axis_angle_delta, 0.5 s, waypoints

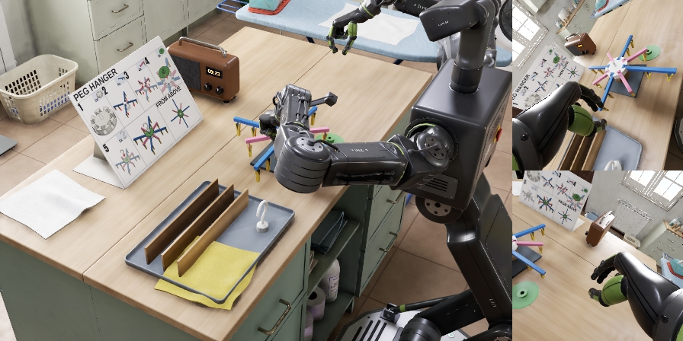R 486 -379 221, 0 26 -97, 99 12 3, 15, tips 15 31 125, 24 62 125, 6 62 125, -10 41 66, -21 39 59. L 413 145 196, 1 -1 -100, -76 65 -1, 22, tips 15 -28 125, 24 -65 126, 6 -66 125, -10 -40 66, -21 -39 59. Base. Camera -228 1393 1162, 40 -69 -60, -87 -50 0

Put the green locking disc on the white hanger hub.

right position: 0.0 0.0 0.0; rotation: -0.98 0.18 0.07 0.1; gripper: 1.6; thumb: 0.0 0.0 0.0; index: 0.0 0.0 0.0; middle: 0.0 0.0 0.0; ring: 0.0 0.0 0.0; little: 0.0 0.0 0.0
left position: -0.3 3.5 0.4; rotation: 0.76 -0.03 0.65 0.7; gripper: 2.2; thumb: 0.0 0.0 0.0; index: 0.0 0.0 0.0; middle: 0.0 0.0 0.0; ring: 0.0 0.0 0.0; little: 0.0 0.0 0.0
base: 0.0 0.0 0.0
